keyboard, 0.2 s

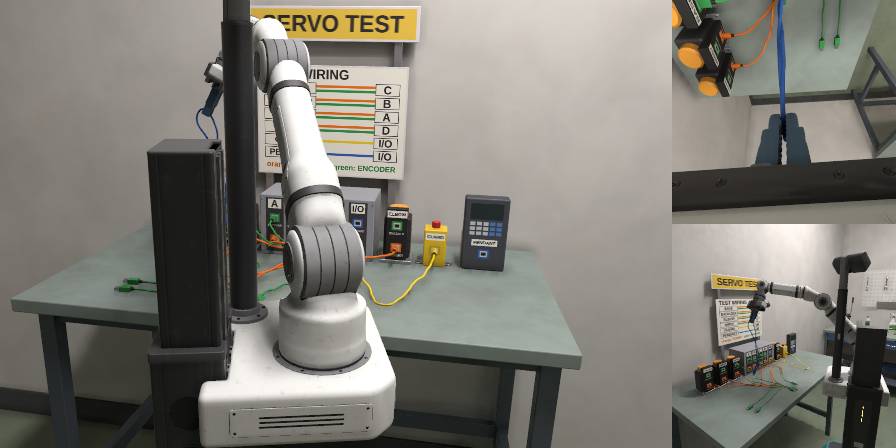R -324 123 1480, -46 88 7, -14 0 -99, 5. Base. Camera 557, 1 27 96, 100 -2 0

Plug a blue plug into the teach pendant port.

> d3 r18 w1 j3 z2
